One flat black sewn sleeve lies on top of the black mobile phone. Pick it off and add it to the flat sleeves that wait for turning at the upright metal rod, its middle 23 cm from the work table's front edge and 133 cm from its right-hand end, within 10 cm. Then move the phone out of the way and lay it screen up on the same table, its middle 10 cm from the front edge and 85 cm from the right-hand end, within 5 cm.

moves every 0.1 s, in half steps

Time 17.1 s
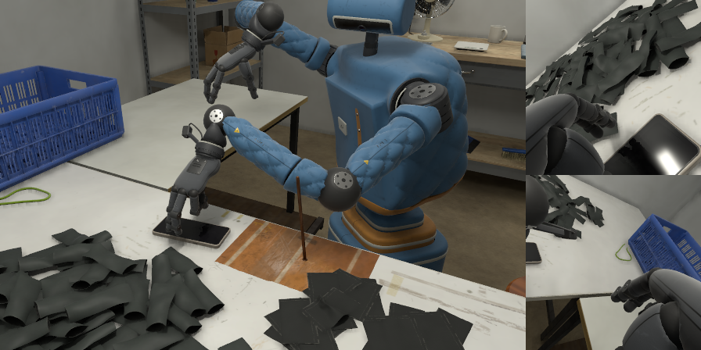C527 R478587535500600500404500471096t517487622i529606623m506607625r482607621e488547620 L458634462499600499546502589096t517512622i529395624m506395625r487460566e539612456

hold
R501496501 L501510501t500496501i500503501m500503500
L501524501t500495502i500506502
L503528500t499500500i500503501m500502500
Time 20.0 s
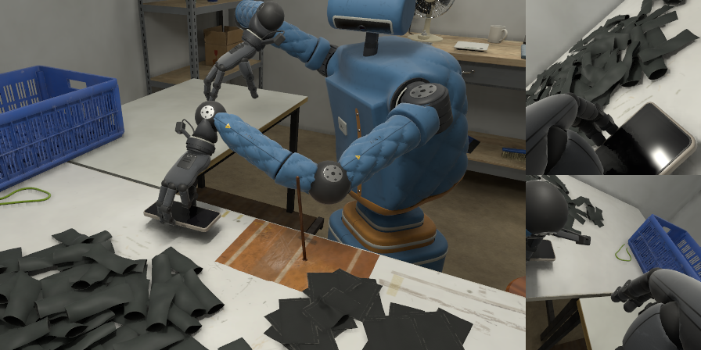C527 R478587535500600500404500471096t517487622i529606623m506607625r482607621e488547620 L452633467499600499550502587071t516495624i528407625m506409624r487458557e534611461

L438494554499514501500
L440494553500514500500
L441498554500514500500e464470557
L445506553500514503500e468472556
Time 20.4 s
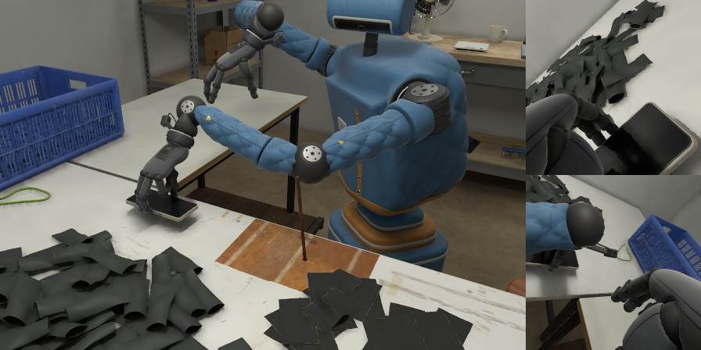C527 R478587535500600500404500471096t517487622i529606623m506607625r482607621e488547620 L437634480500600498560501580071t516495624i528407625m506409624r487458556e525605473

L460516539500510503500
L477526522500506503500
L491528508
L500522503
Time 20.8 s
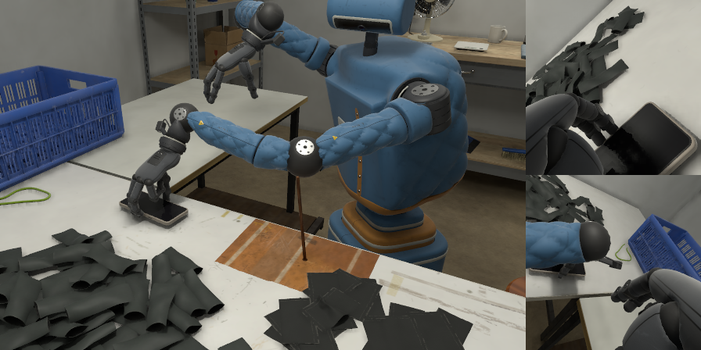C527 R478587535500600500404500471096t517487622i529606623m506607625r482607621e488547620 L432639484499600498563502578071t516495624i528407625m506409624r487458556e523605480

L503514500
L503506500
L503500500
hold
Lt504465495r500499500
hold
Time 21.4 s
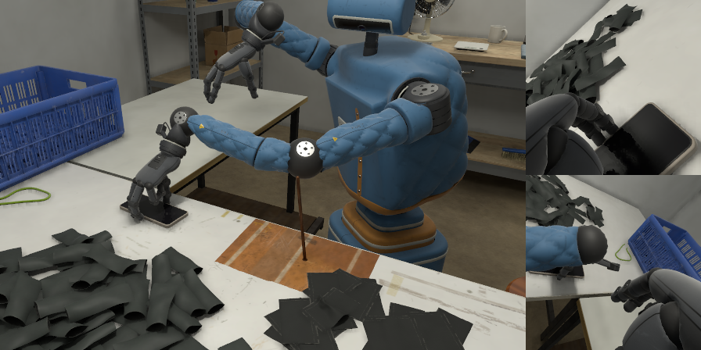C527 R478587535500600500404500471096t517487622i529606623m506607625r482607621e488547620 L431642484499600499563502578071t516496624i528407625m506409624r486457556e523606480

L503500500t503473498i499513501m500513499
Lt501491500i500504500m500504500
Lt500501500i500499500m500499500r500501500
Lt500501500i500499500m500499500
Lt500502500i500499500m500499500
L504498501t500502500i500498500m500498500
L504496501t500507500i501494500m500495500r500500502
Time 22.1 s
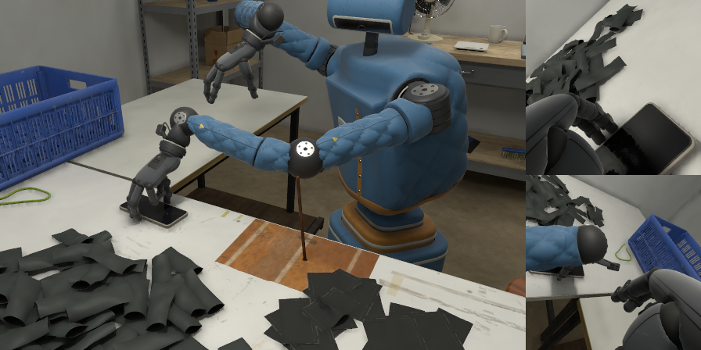C527 R478587535500600500404500471096t517487622i529606623m506607625r482607621e488547620 L431642484499600499563502578077t516498623i528404625m506407625r487458556e523606480

L503484503t500513499i501493500m500489500r500501505
L501466501t501511499m500491500r500500506
L504448501500502500500t501505499i500497499m500495500r500501506
L510438502t501500500i500499500r500501505
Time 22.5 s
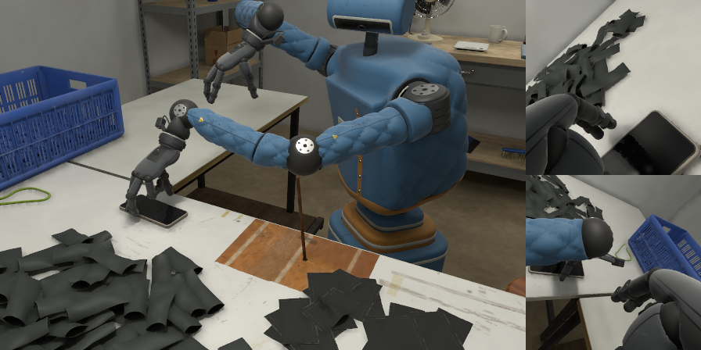C527 R478587535500600500404500471096t517487622i529606623m506607625r482607621e488547620 L432635485499600498563502577096t517511623i529397624m506397625r487459563e522603480

L518428505i500501500r500501504
L527424508
L530432508
L527444508i500499500
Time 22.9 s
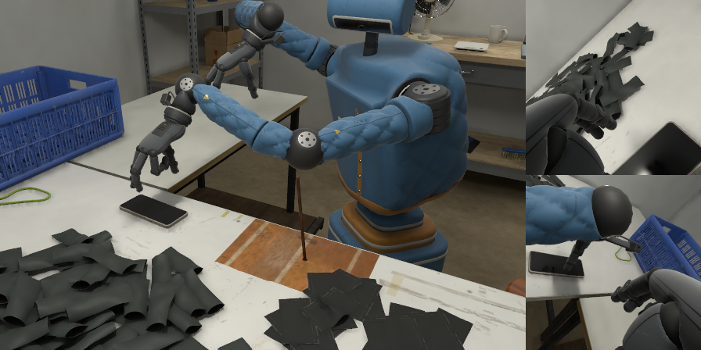C527 R478587535500600500404500471096t517487622i529606623m506607625r482607621e488547620 L436620486498600498563502577096t517510623i529398625m506397625r487460566e522599477

L522458509
L518470507t500499500
L511484503
hold
